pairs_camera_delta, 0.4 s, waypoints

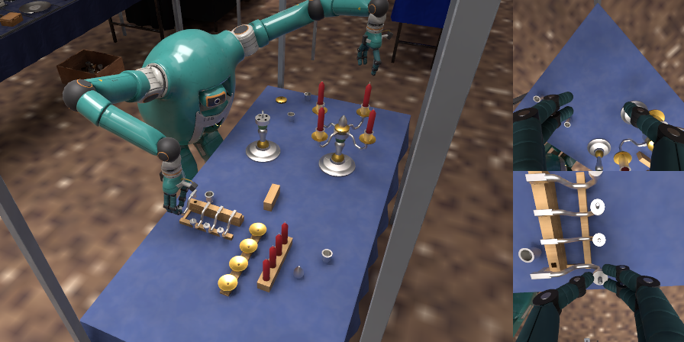R -251 115 1407, 1 75 66, -40 61 -69, 11, tips 0 -15 145, 12 13 146, -12 14 146. L 440 -412 1710, 1 75 66, 29 63 -72, 72, tips 0 45 145, 12 -44 146, -12 -44 146. Base. Camera 1883, -2 -75 -66

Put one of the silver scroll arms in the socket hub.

R: position x=+0 y=-1 z=-2 rotation rx=+0.1 ry=+0.0 rz=+0.0 grip=-11 thumb thumb_x=+0 thumb_y=+22 thumb_z=-11 index index_x=+0 index_y=-18 index_z=-8 middle middle_x=+0 middle_y=-18 middle_z=-8 | L: position x=+0 y=+0 z=+0 grip=+1 thumb thumb_x=+0 thumb_y=+1 thumb_z=+0 index index_x=+0 index_y=+0 index_z=+0 middle middle_x=+0 middle_y=+0 middle_z=+0
